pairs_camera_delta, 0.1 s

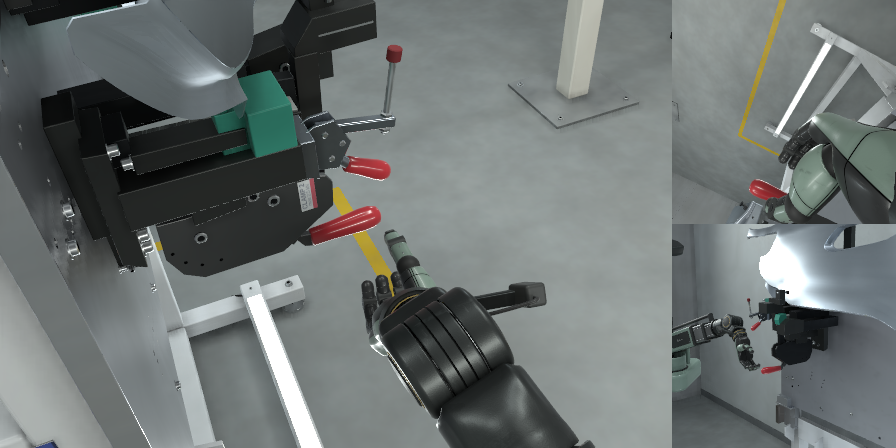R 59 40 714, -20 -64 74, 5 75 66, 45, tips 15 18 124, 21 77 125, 4 78 125, -12 78 121. Camera 1701, -9 -74 -67

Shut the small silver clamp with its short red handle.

position x=+4 y=-2 z=-32 rotation rx=-1.1 ry=-4.0 rz=+2.3 thumb thumb_x=+0 thumb_y=-1 thumb_z=+0 index index_x=+0 index_y=-1 index_z=+1 middle middle_x=+0 middle_y=-1 middle_z=+0 ring ring_x=+0 ring_y=+0 ring_z=+0
